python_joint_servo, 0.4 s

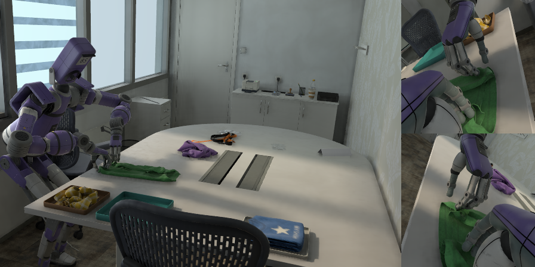R joints 78 62 -70 131 61 -42 0, 388 -75 34, 6 13 -99, 40 90 15, 31, tips 15 24 124, 21 70 125, 4 70 125, -12 71 121. L joints 97 63 -94 134 47 -35 22, 381 70 33, 7 -13 -99, -47 87 -15, 31, tips 15 -24 124, 21 -70 126, 4 -70 125, -12 -71 122. Torso joints 330. Base. Camera 1450 -1854 782, -27 93 -26, 95 30 6
right.servo_j([1.354, 1.078, -1.227, 2.290, 1.060, -0.734, 0.005])
right.gripper.move(0.031)
right.move_thumb(0.015, 0.024, 0.124)
right.move_index(0.021, 0.070, 0.125)
right.move_middle(0.004, 0.070, 0.125)
right.move_ring(-0.012, 0.071, 0.121)
left.servo_j([1.687, 1.098, -1.641, 2.344, 0.812, -0.619, 0.377])
left.gripper.move(0.031)
left.move_thumb(0.015, -0.024, 0.124)
left.move_index(0.021, -0.070, 0.126)
left.move_middle(0.004, -0.070, 0.125)
left.move_ring(-0.012, -0.071, 0.122)
torso.move(0.330)
base.move(0.000, 0.000, 0.000)

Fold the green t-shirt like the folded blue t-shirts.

right.servo_j([1.324, 1.060, -1.242, 2.247, 1.036, -0.699, -0.021])
right.gripper.move(0.032)
right.move_thumb(0.015, 0.023, 0.124)
right.move_index(0.021, 0.069, 0.125)
right.move_ring(-0.013, 0.071, 0.121)
left.servo_j([1.632, 1.079, -1.643, 2.307, 0.747, -0.587, 0.388])
